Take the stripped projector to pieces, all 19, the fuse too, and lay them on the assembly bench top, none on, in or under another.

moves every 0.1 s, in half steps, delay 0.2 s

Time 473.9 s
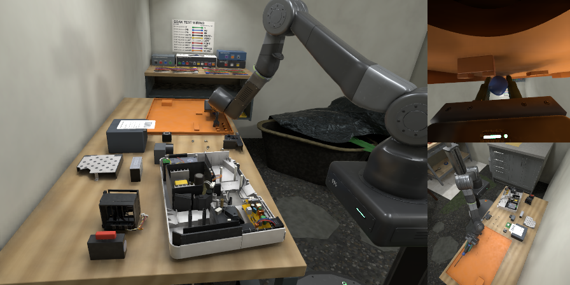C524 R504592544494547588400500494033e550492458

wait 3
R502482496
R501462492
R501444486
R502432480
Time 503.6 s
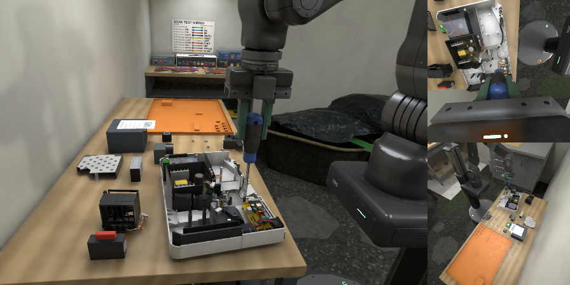C524 R519550366500600500597500526032e592436379

R500504500500390500500
R500504500500390500500
R502506500500392500500
R502504500500392500500
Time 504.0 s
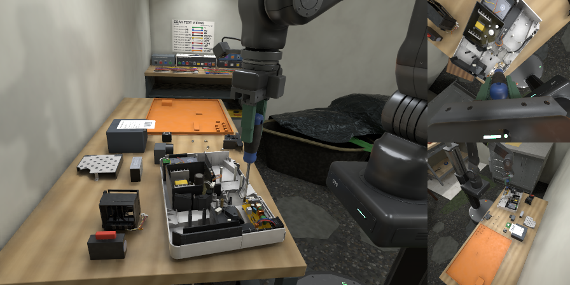C524 R519550366500600500547500588032e592436379

R502504500500390500500
R502504500500390500500
R502504500500390500500
R504504500500390500500
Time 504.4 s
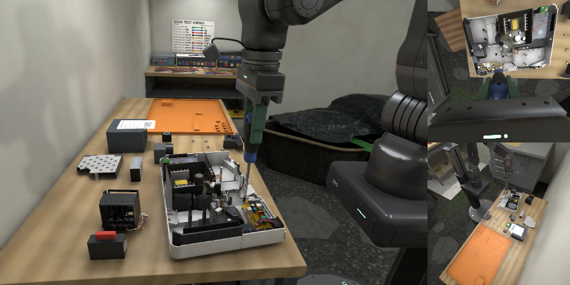C524 R519550366500600500468500595032e592436379

R502504500500392500500
R502504500500392500500
R500504502500390500500
R500506502498390500500
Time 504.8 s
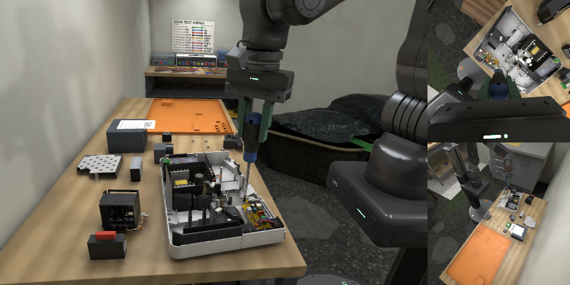C524 R520550366500600500409500541032e593436379

R500506500500392500500
R500504498500392500500
R500504500500390500500
R502506500498390500500
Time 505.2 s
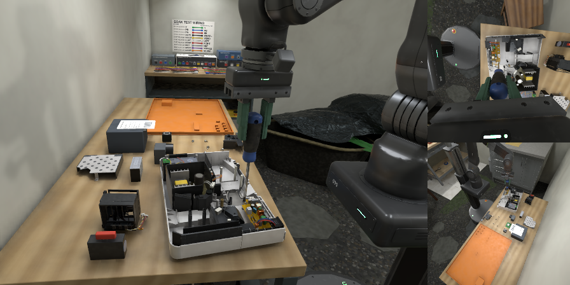C524 R519550366500600500404500471032e593436379

R502506500498390500500
R502506500500390500500
R502506500500398500500
R502506502498438500500
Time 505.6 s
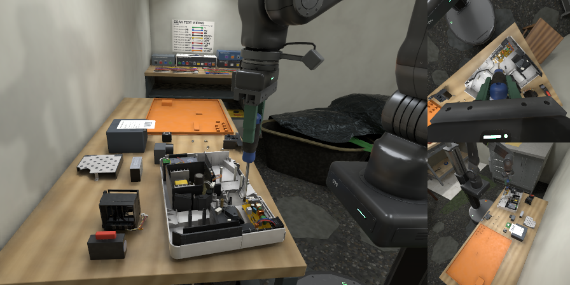C524 R519550366500600500466500406032e592436379

R500506502498478500500
hold
hold
R502500500
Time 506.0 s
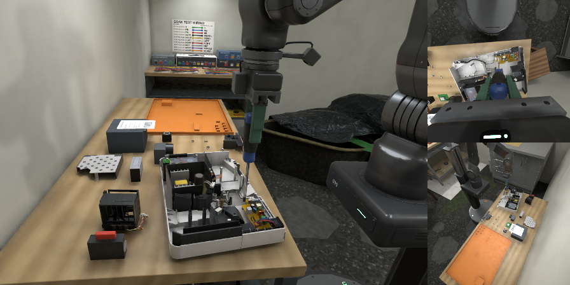C524 R519550366500600500514500401032e593436379

R502494500
R502488500
R502488500500508500500
R500492502500546500500
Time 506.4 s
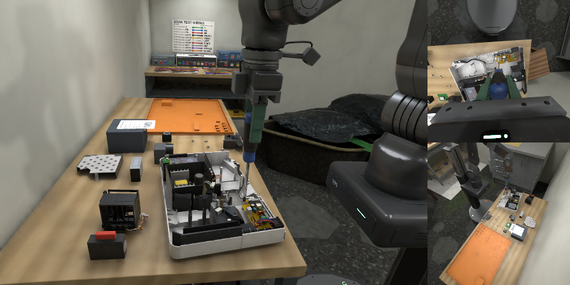C524 R519550366500600500514500401032e593436379

R500496502500584500500
R502498500500602500500
R502500500500608500500
R500498500500608500500
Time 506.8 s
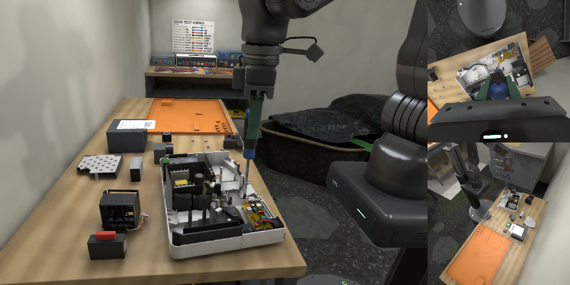C524 R519548366500600500481500402032e594436379

R500498502500606500500
R502500502500608500500
R502500502500608500500
R502498500500608500500
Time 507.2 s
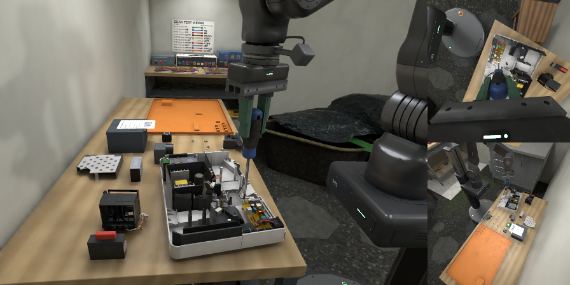C524 R519548366500600500421500439032e594436379

R502498500500608498500
R502498500500606498500
R500498502500606500500
R500500502500608500500
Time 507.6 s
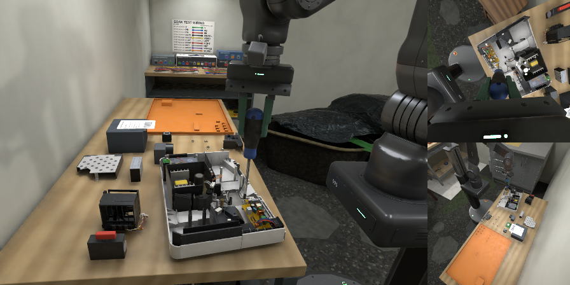C524 R519548366500600500401500516032e594436379

R502500502500608500500
R502498500500608500500
R502498500500608500500
R502498500500608500500
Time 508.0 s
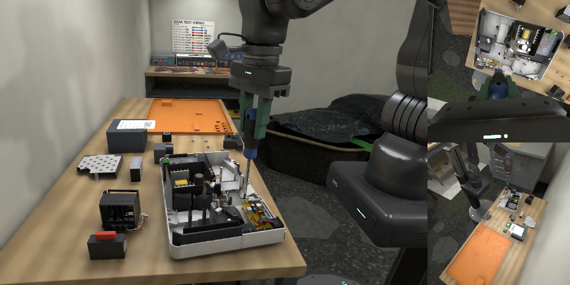C524 R519548366500600500453500588032e594436379

R502500500500608500500
R502498502500608500500
R500498502500608500500
R500498500500608500500
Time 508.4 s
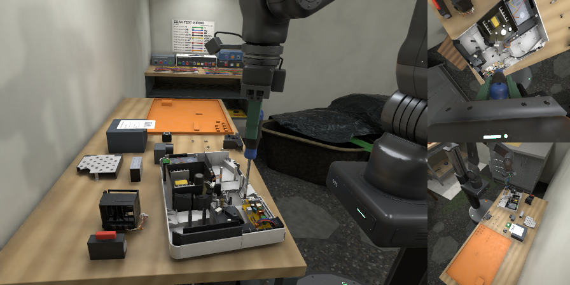C524 R519548366500600500533500595032e594436379

R500500500500606500500
R502498502500606500500
R502498502500600500500
R502498502500564500500
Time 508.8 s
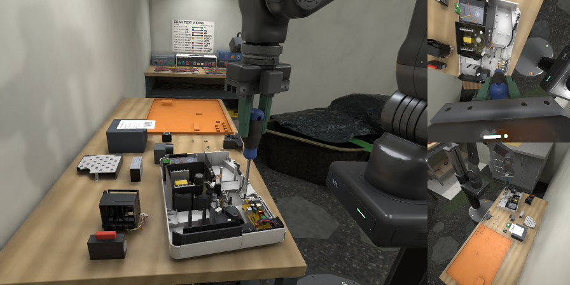C524 R519548366500600500591500541032e594436379

hold
hold
hold
R502504500
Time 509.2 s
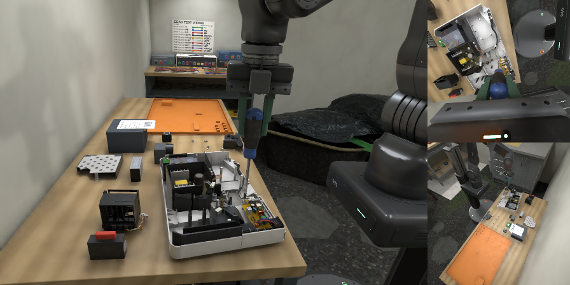C524 R519548367501600500600499493032e594436379

R500508500
R500510500
R500510500500494502500
R502506500500456502500
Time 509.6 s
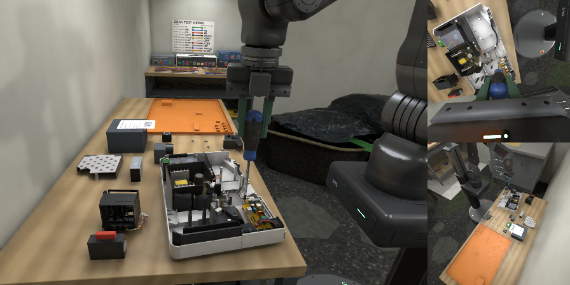C524 R519549367501600500600499494032e593436379

R500504500500414500500
R500504500500396500500
R500504500500392500500
R500504500500392502500
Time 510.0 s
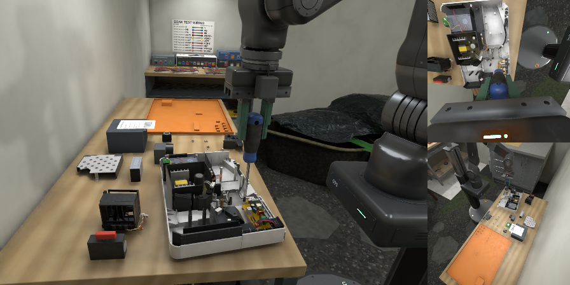C524 R519550366500600500593500536032e592436379

R500504500500392500500
R500504500500392500500
R500504500498392500500
R500504502498392500500
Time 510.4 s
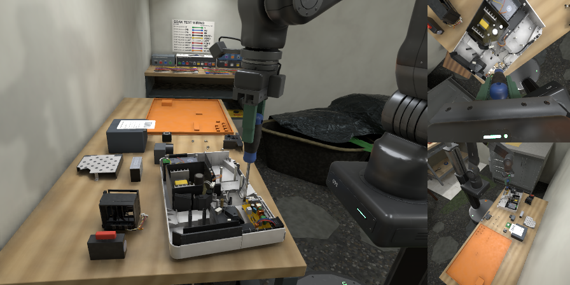C524 R519550366500600500537500593032e592436379

R500504500500392502500
R502504500500392502500
R502504500500390502500
R502504500500390500500
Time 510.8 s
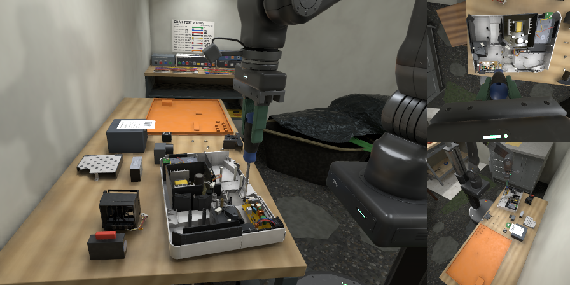C524 R519550366500600500458500591032e592436379

R502504500500392500500
R500504502500392500500
R500502502500392500500
R500502500500392500500
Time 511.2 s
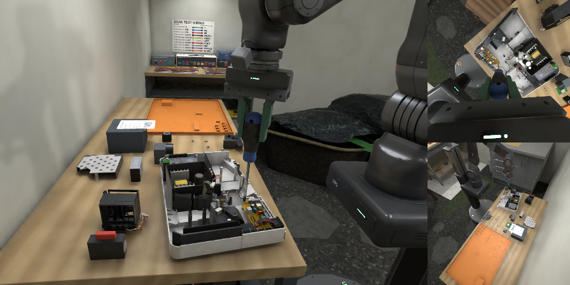C524 R519550366500600500405500531032e593436379

R500502500500392500500
R502504500500392502500
R502504500498392502500
R500504500498392500500
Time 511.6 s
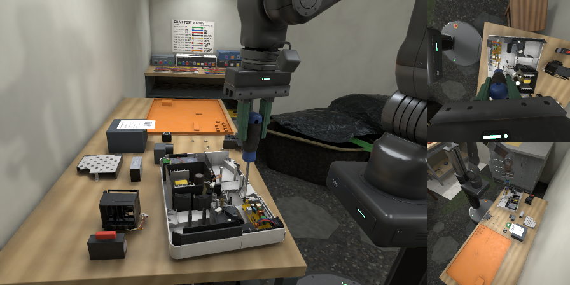C524 R519550366501600500412501452032e592436379

R500504500500392500500
R500504500500392500500
R500504500498398502500
R500504502498436500500
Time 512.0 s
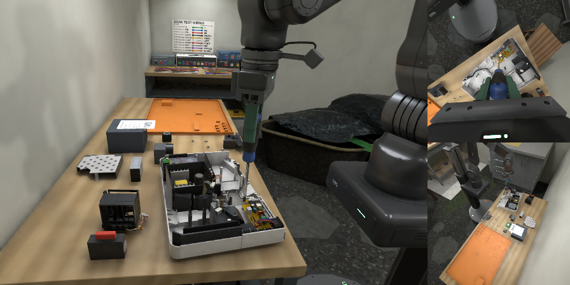C524 R519550366500600500475500403032e592436379

hold
hold
R502504500500500502500
hold
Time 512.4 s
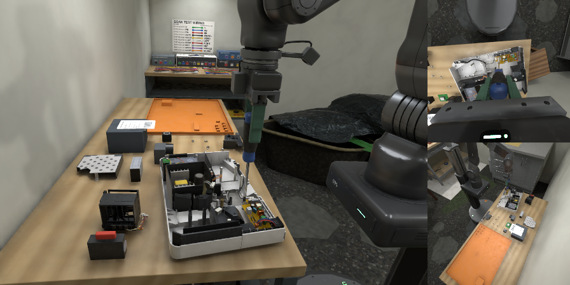C524 R519550366501600500513500401032e592436379

hold
R500498500
R500494500
R502488500
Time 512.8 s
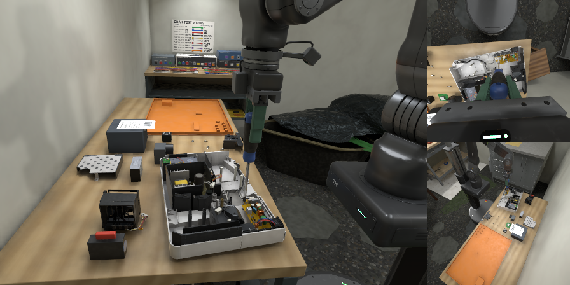C524 R519550366500600500514500401032e593436379

R502486502500508500500
R502492502500546500500
R500498500500586500500
R500500500500604500500
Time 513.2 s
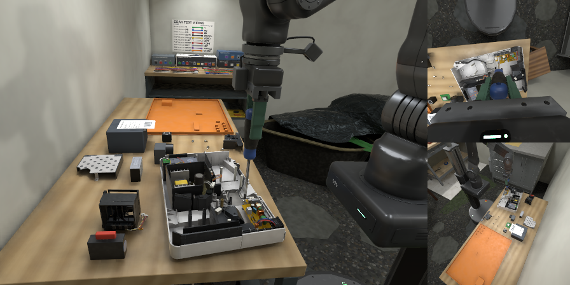C524 R520548366500600500506500400032e594436379

R500498500500606500500
R500498500500606500500
R502500500500608500500
R502500500500608500500
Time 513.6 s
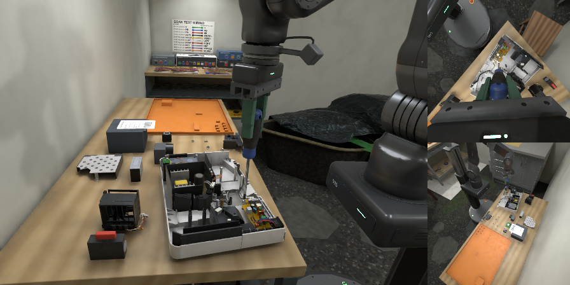C524 R519548366500600500435500424032e594436379

R500498502500606500500
R500498502500608500500
R500498502500608500500
R502500502500608500500
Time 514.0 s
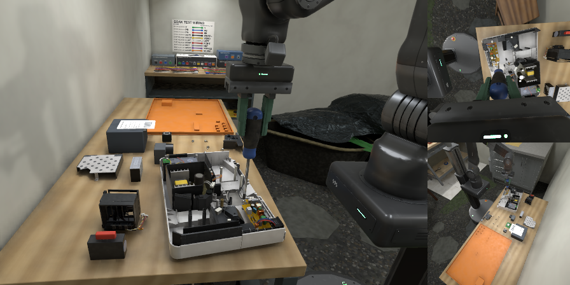C524 R519548366500600500400500496032e594436379

R502500500500608500500
R502500500500608500500
R502500500500606500500
R502498500498606500500
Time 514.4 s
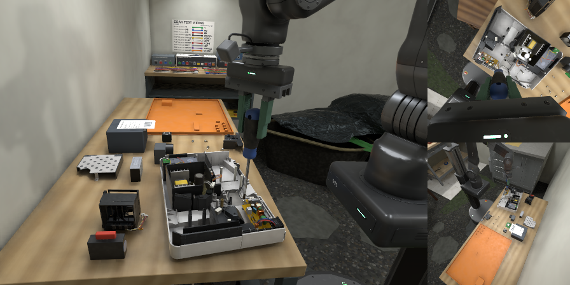C524 R519548366500600500422500563032e594436379

R502498500498608500500
R502498502500608500500
R502498502500608498500
R502498500500608500500
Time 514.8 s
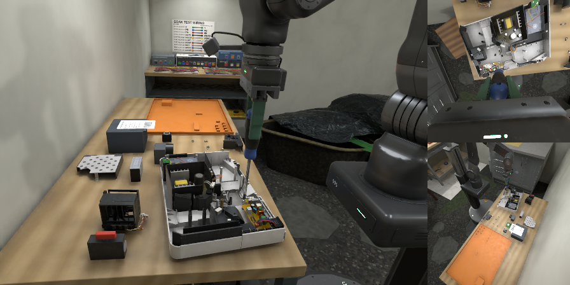C524 R519548366500600500503500600032e594436379

R500500500500608500500
R502500500500608500500
R502500502500608500500
R502498502500606500500
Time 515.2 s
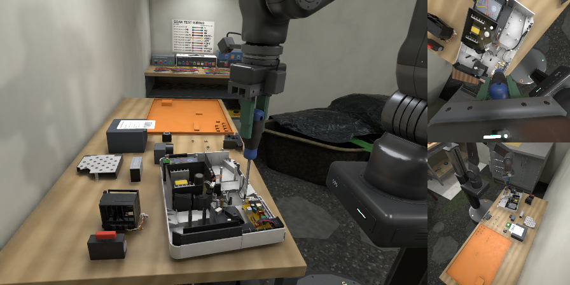C524 R519548366500600500575500566032e594436379

R500498502500600500500
R500498502500562500500
R500498502500522500500
hold
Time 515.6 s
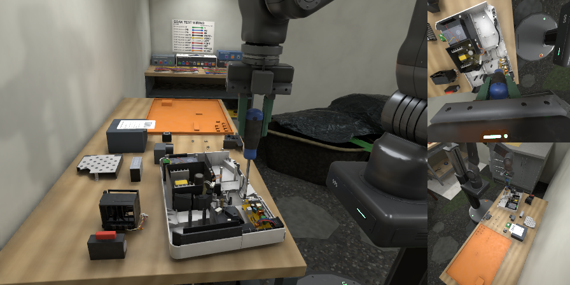C524 R519548366500600500600500503032e594436379

R502498500
R502500500
R502504500
R502508502
R504510502
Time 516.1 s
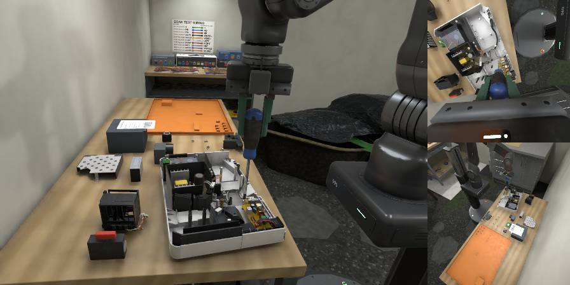C524 R519548366500600500600500493032e594436379

R504510502500494500500
R502506502500456500500
R502506500500414500500
R502504500500394500500
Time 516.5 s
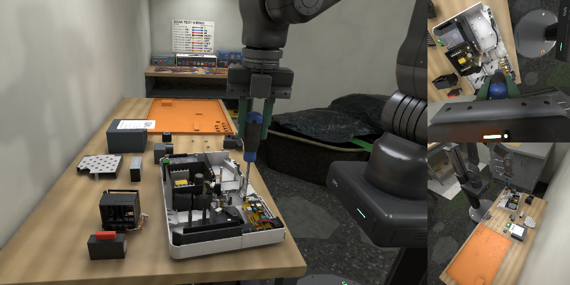C524 R519550367500600500600500499032e593436379

R502504500500392500500
R500504500500392500500
R500504500500392500500
R500504500500390500500
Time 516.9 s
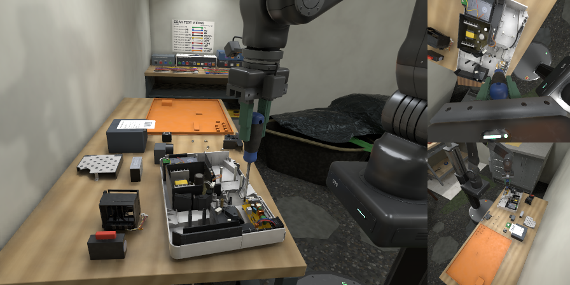C524 R519550366500600500572501570032e593436379

R500504500500390500500
R502504500500392500500
R502504500500392500500
R502504500500392500500
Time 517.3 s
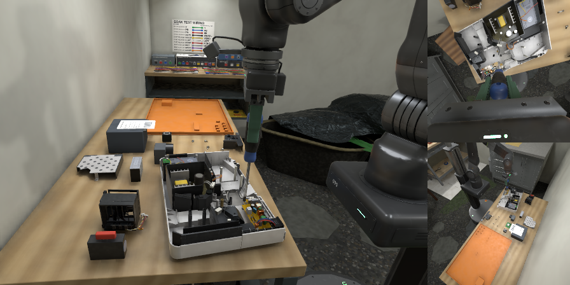C524 R519550366500600500498500600032e593436379

R502504500500390500500
R502504500500390500500
R502504500500392500500
R502504500500392500500
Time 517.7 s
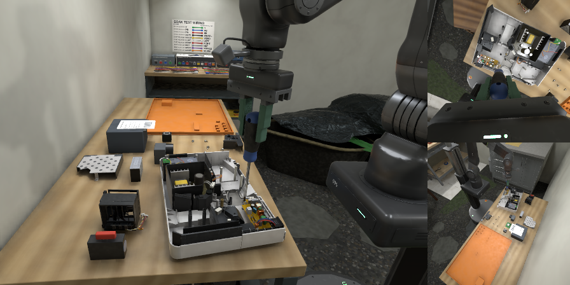C524 R519550366500600500433500574032e593436379

R502504500500392500500
R502506500500390500500
R502506502500390500500
R502504502500392500500
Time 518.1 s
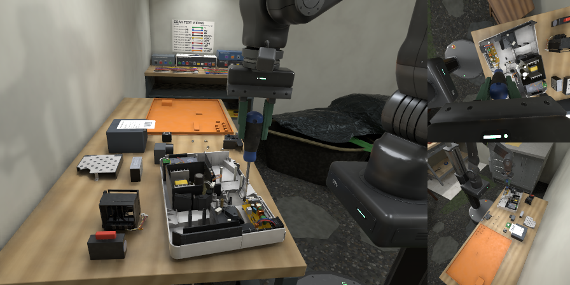C524 R520550366500600500400500502032e593436379

R500504500500392500500
R500506500500392500500
R500506500500390500500
R502506500500390500500
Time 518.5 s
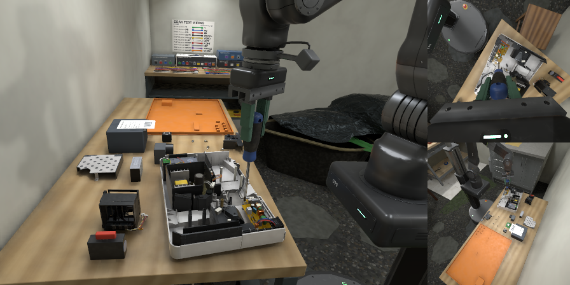C524 R520550366500600500431500428032e593436379

R502506500500400500500
R500506500500438500500
R500506500500476500500
hold
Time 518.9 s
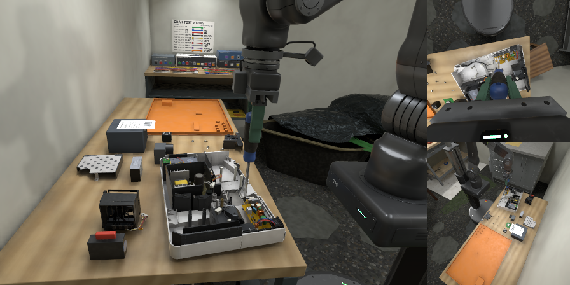C524 R520550366500600500503500400032e593436379

hold
R500500500
R500494500
R500488500
R500486500500508500500
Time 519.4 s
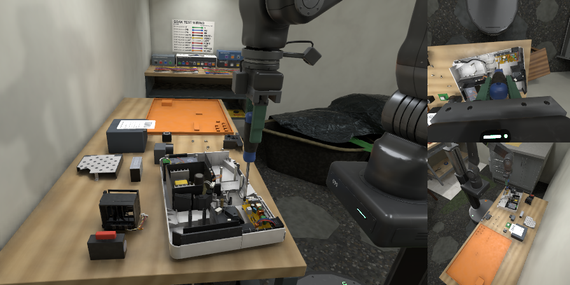C524 R520550366500600500514500401032e593436379

R500492500500546500500
R500496500500586500500
R502498502500604500500
R502500502500608500500
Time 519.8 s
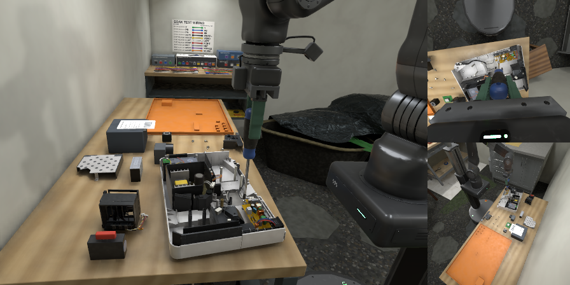C524 R519548366500600500499500400032e594436379

R502500502500608500500
R502500500500606500500
R502498502500606500500
R502498502500608500500
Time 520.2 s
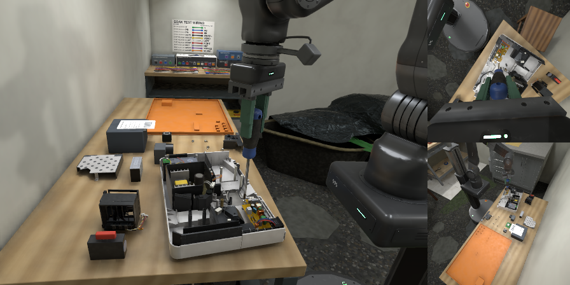C524 R519548366500600500427500432032e594436379

R500498502500608500500
R500498500500608500500
R502500500500608500500
R502500500500608500500
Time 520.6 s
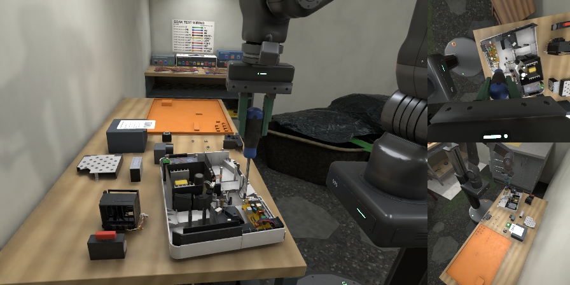C524 R519548366500600500400500506032e594436379

R502498500500608500500
R502498500500606500500
R502500500500606500500
R500500502500608500500
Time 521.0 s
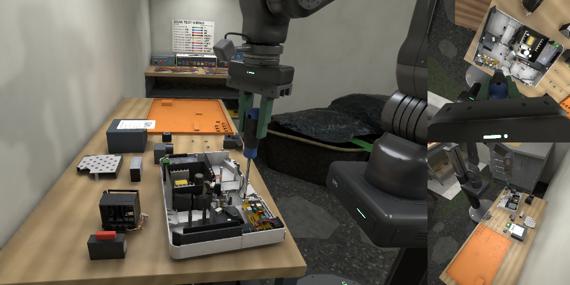C524 R519548366500600500437500578032e594436379

R502498502498608500500
R502498500498608500500
R502498500500608500500
R500498500500608500500
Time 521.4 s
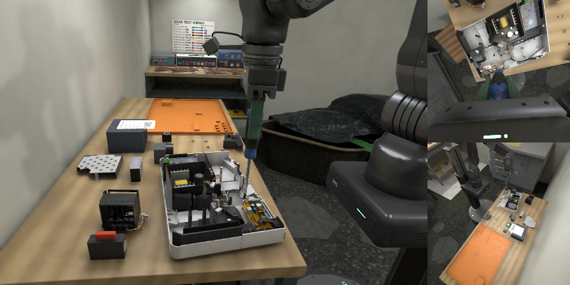C524 R519548366500600500513500599032e594436379

R500498500500608500500
R502498502500608500500
R502498502500606500500
R502498502500600500500
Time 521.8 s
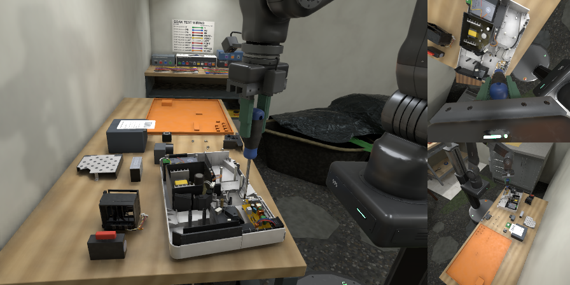C524 R519548366500600500582500558032e594436379

R502500500500562500500
R502500500500522500500
hold
hold
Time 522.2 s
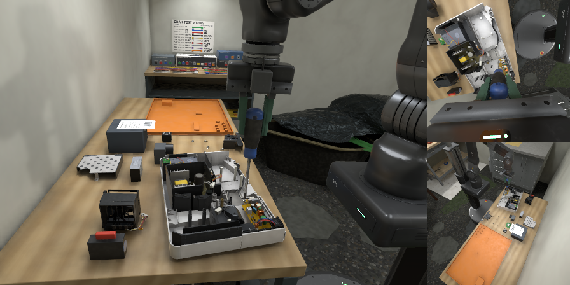C524 R519548366500600500600500495032e594436379

R500504502
R500510502
R500512502
R500510502500494500500
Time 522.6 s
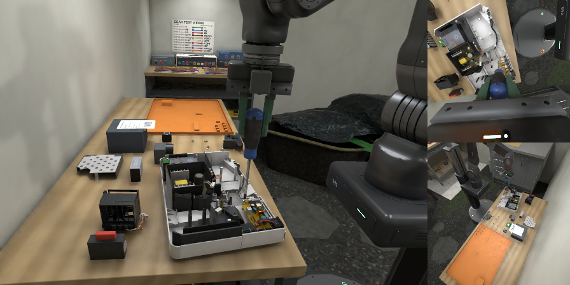C524 R519548366500600500600500493032e594436379

R502504500500462500500
R502504500500428500500
R502504500500414500500
R502502500500410500500
